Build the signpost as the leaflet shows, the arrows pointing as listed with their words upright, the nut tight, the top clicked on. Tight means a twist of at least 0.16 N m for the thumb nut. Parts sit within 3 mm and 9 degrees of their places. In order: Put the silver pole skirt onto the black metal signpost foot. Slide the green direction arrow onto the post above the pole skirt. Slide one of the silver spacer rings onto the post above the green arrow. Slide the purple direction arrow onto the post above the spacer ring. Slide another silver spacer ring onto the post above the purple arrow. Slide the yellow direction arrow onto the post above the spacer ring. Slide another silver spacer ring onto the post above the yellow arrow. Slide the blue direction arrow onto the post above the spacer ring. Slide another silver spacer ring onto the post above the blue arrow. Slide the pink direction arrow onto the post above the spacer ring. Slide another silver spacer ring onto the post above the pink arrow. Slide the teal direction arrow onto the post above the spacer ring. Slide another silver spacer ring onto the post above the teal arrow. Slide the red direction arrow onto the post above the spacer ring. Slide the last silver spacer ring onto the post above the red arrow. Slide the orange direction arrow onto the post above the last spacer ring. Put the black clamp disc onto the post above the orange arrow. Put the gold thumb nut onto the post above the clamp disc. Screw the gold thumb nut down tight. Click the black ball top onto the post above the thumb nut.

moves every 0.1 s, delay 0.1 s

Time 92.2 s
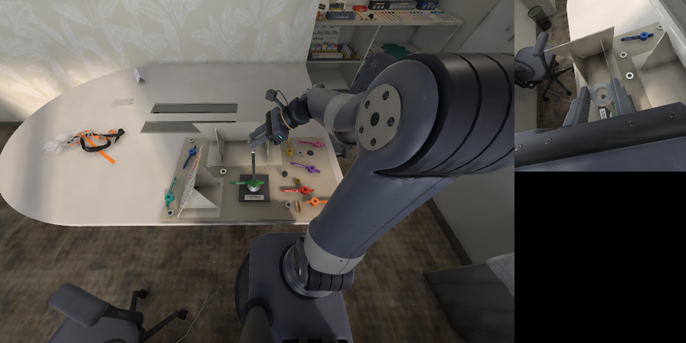C556 R496607350424565501501500600032e540525277 E500556

R501500500
R500500500
hold
R500502499
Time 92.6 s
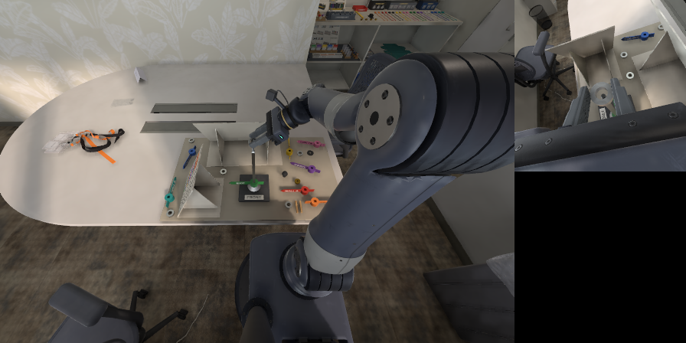C556 R496607350424565500500500600032e540525278 E500556

R501504500
R501505500
R501505500
R500505499501501500500
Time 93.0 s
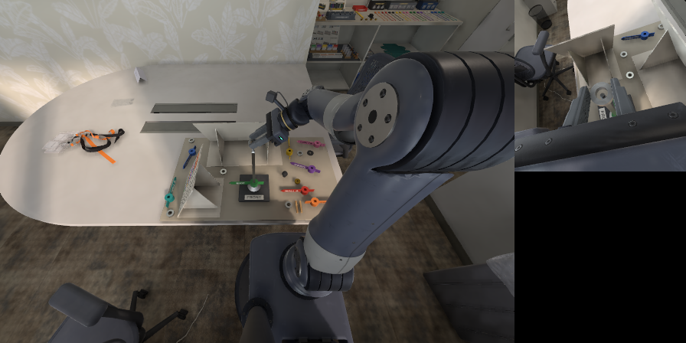C556 R497609350424565500500500600032e540525279 E500556

R500505499
R501504500
hold
hold
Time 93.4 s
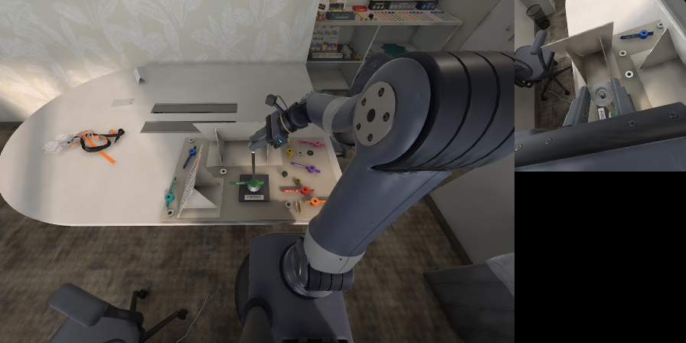C556 R497611350424565501501499600032e540525280 E500556

hold
R500500499
R500501499
R500502499499500500500
R500503499
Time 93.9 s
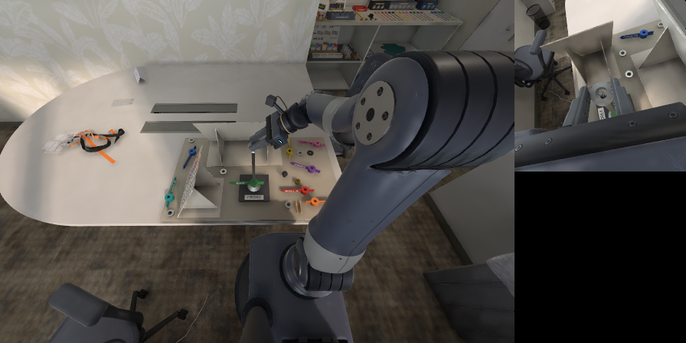C556 R496611350424565501501499600032e540526280 E500556

R500504499
R501505499
R501505500
R501505500
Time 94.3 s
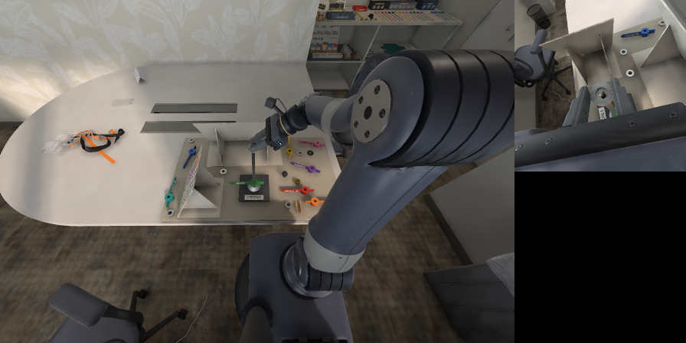C556 R496614350424565501501500600032e540526281 E500556

R501505499
R500505499
R500506500
R501506500
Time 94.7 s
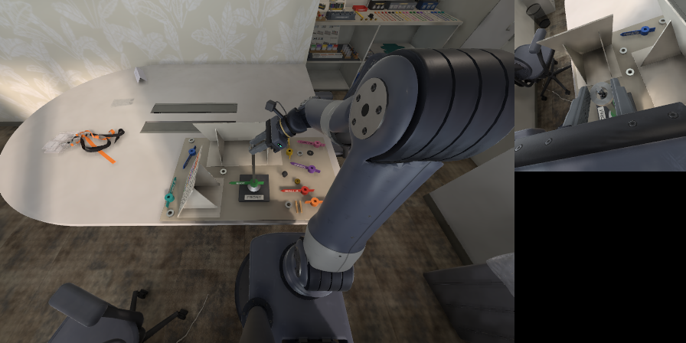C556 R496616350424565501501500600032e540526283 E500556

R501505499
R501505499
R500505500
R500505500
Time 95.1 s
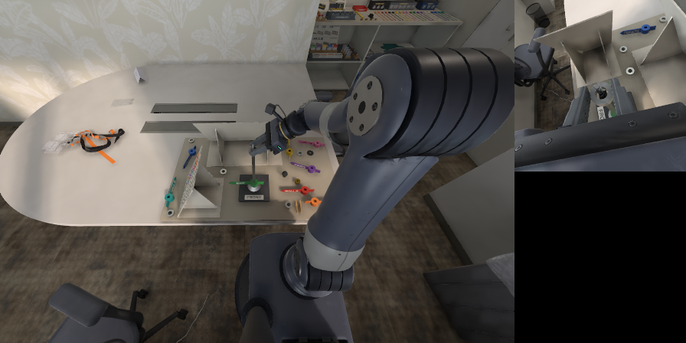C556 R496619350424565501501500600032e540527284 E500556

R501505499
R501505499
R501505500
R500505500
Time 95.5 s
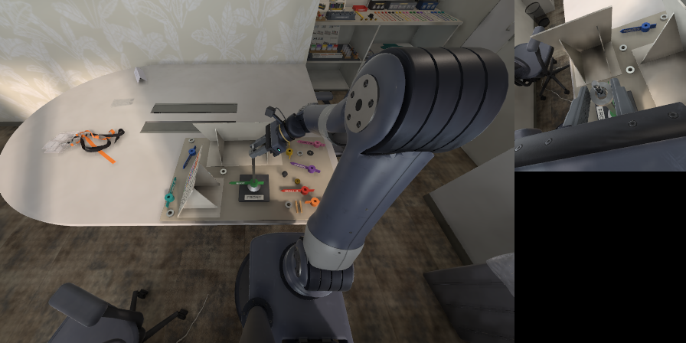C556 R496621350424565501501500600032e540527286 E500556

R500506500
R500506499
R501505499
R501505499
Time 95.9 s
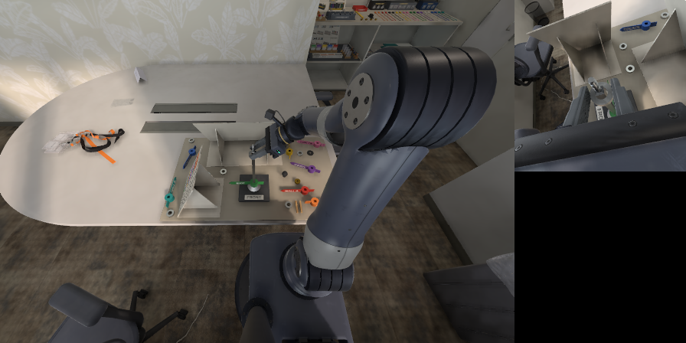C556 R496624350424565501501500600032e540528288 E500556

R501505500
R500505500
R500505500
R500505499
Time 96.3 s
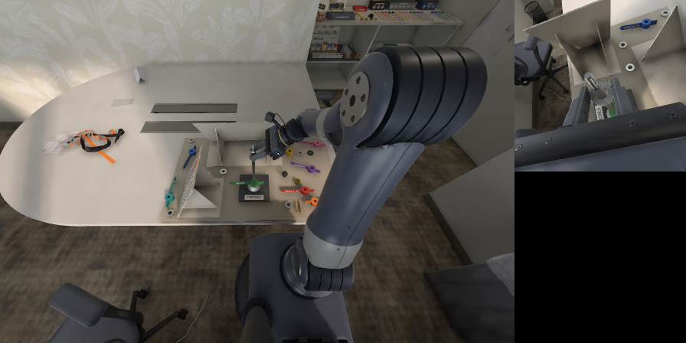C556 R496626350424565501501500600032e540528290 E500556

R501505499
R501506500
R500505500
R500505500
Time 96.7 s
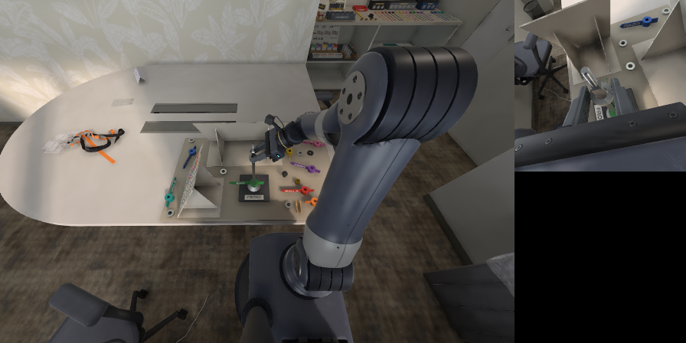C556 R496629350424565501501500600032e540529292 E500556

R500505499
R500506499
R500505500
R501505500
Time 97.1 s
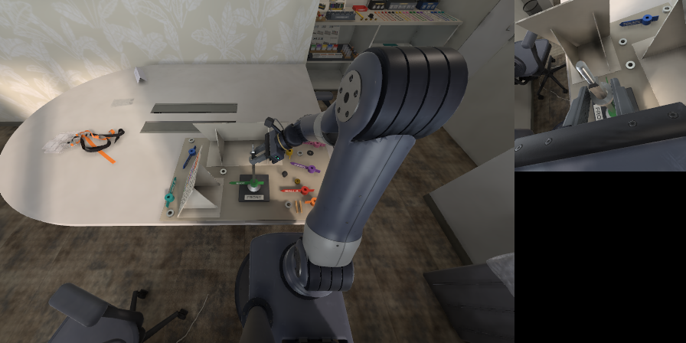C556 R496631350424565501501500600032e540530293 E500556

R501505500
R500506499
R500506499
R500506500
